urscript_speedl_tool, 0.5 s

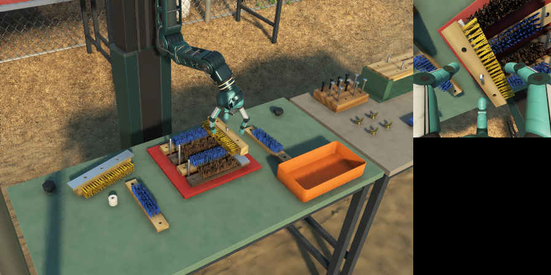R 111 919 1276, 0 100 0, -88 0 47, 97, tips 0 -57 153, 49 28 152, -49 28 153. Base. Camera 1044, 2 61 79, 100 -4 0

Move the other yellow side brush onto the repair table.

speedl(in_tool([-0.001, -0.001, 0.043, 0.00, 0.00, 0.00]), a=5)
rq_move(89)
set_thumb([0.000, 0.002, 0.000])
set_index([-0.003, -0.002, 0.000])
set_middle([0.000, 0.000, 0.000])
set_base([0.000, 0.000, 0.000])
